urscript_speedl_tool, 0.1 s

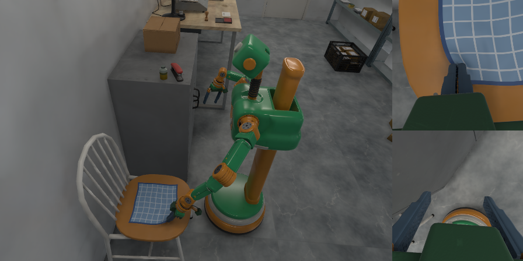R 135 949 1347, -26 97 2, 87 22 45, 80. L -84 1112 589, -45 89 3, 6 0 100, 2. Camera 1592, 3 67 74, 100 -4 0

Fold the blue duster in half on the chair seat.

speedl(in_tool([-0.001, 0.003, -0.002, 0.00, 0.00, 0.00]), a=5) # right
rq_move(0) # right
speedl(in_tool([0.086, 0.114, -0.084, 0.23, 0.05, -0.40]), a=5) # left
rq_move(244) # left
